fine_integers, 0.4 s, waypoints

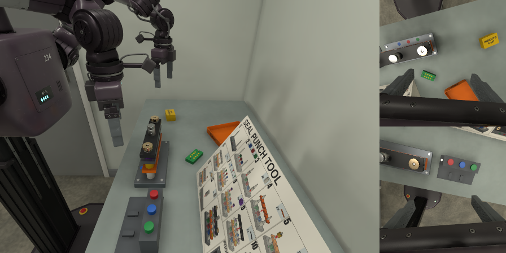R 397 -191 1152, 0 0 -100, 30 -95 0, 110. L 481 156 1156, 0 0 -100, 31 95 0, 110. Base. Camera 551 -583 1401, 4 85 -53, 100 -3 3
39682,-19058,115239,-31051,-4755,74,10958,48072,15557,115628,-4959,-30987,-40,10958,0,0,0

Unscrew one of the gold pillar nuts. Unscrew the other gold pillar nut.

41227,-15738,112347,-26417,-16972,35,4975,46905,13516,112657,-17595,-25945,-7,4975,-15,13,0
